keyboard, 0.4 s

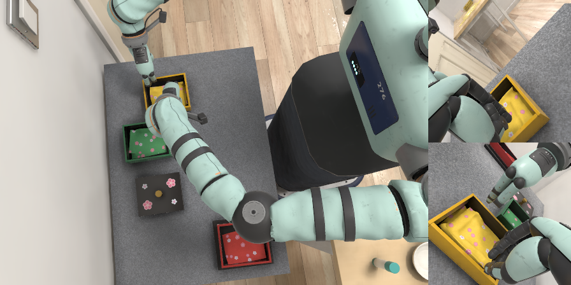R -189 855 375, -1 100 0, 15 0 -99, 5, tips 13 31 105, 18 48 105, 3 48 105. L -117 853 298, -1 100 0, 16 0 -99, 0, tips 18 -37 68, 15 -40 104, 5 -37 63. Base. Camera 918, -2 98 21, 100 2 0

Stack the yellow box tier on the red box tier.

R> d20 f2 w8 z9 thumb 0 -3 0 index 0 3 0 middle 0 2 0 L> a18 s11
